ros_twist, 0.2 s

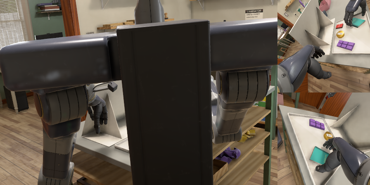R 581 -138 887, -1 0 -100, 17 99 0, 79, tips 15 0 124, 21 94 126, 4 94 125, -13 94 122, -27 93 108. L 458 169 988, 0 0 -100, -98 21 0, 69, tips 15 -5 125, 21 -89 126, 4 -89 125, -13 -90 122, -27 -90 109. Base. Camera -566 60 1385, 96 -4 -27, -7 -99 -9

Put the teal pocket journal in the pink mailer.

right_twist: {linear: {x: -0.002, y: -0.001, z: -0.071}, angular: {x: 0.00, y: -0.03, z: -0.03}}
right_gripper: {position: 0.079}
right_thumb: {thumb_x: 0.000, thumb_y: 0.000, thumb_z: 0.000}
right_index: {index_x: 0.000, index_y: 0.000, index_z: 0.000}
right_middle: {middle_x: 0.000, middle_y: 0.000, middle_z: 0.000}
right_ring: {ring_x: 0.000, ring_y: 0.000, ring_z: 0.000}
right_little: {little_x: 0.000, little_y: 0.000, little_z: 0.000}
left_twist: {linear: {x: 0.000, y: 0.000, z: 0.000}, angular: {x: 0.00, y: 0.00, z: 0.00}}
left_gripper: {position: 0.070}
left_thumb: {thumb_x: 0.000, thumb_y: 0.000, thumb_z: 0.000}
left_index: {index_x: 0.000, index_y: 0.000, index_z: 0.000}
left_middle: {middle_x: 0.000, middle_y: 0.000, middle_z: 0.000}
left_ring: {ring_x: 0.000, ring_y: 0.000, ring_z: 0.000}
left_little: {little_x: 0.000, little_y: 0.000, little_z: 0.000}
cmd_vel: {linear: {x: 0.000, y: 0.000}, angular: {z: 0.00}}
